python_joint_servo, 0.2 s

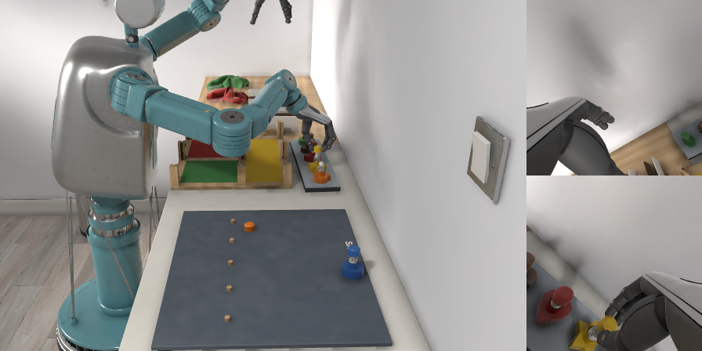R joints 88 47 -69 105 46 -85 64, 618 -241 93, 4 0 -100, 98 -19 4, 19, tips 15 31 124, 21 65 125, 4 63 125. L joints 127 12 -55 73 65 -115 51, 561 81 413, 0 0 -100, -100 0 0, 96, tips 15 12 123, 21 -106 124, 4 -106 125. Torso joints 187. Base. Camera 103 -1614 652, 23 88 -41, 97 -25 0
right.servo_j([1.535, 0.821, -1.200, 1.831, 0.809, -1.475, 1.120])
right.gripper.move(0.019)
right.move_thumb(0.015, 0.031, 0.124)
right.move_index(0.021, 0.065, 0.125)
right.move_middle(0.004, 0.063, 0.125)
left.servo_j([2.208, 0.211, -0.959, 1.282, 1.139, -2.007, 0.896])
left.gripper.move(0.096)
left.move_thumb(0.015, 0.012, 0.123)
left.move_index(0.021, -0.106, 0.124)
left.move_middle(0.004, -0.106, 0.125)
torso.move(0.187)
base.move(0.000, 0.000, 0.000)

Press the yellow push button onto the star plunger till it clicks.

right.servo_j([1.531, 0.819, -1.202, 1.830, 0.805, -1.473, 1.123])
right.gripper.move(0.003)
right.move_thumb(0.016, 0.037, 0.123)
right.move_index(0.021, 0.059, 0.123)
right.move_middle(0.004, 0.062, 0.124)
